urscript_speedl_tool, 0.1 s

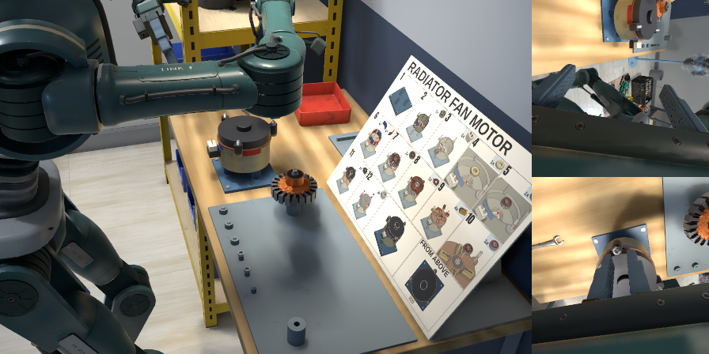R 18 565 1039, 0 100 -1, 27 -1 -96, 18. L -202 532 1204, 40 59 -70, -5 -75 -66, 110. Base. Camera 711, 0 57 82, 100 -1 0

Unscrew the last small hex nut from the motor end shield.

speedl(in_tool([0.003, -0.005, 0.026, 0.00, 0.00, 0.00]), a=5) # right
rq_move(212) # right
speedl(in_tool([0.000, 0.000, 0.000, 0.00, 0.00, 0.00]), a=5) # left
rq_move(0) # left
set_base([0.000, 0.000, 0.00])
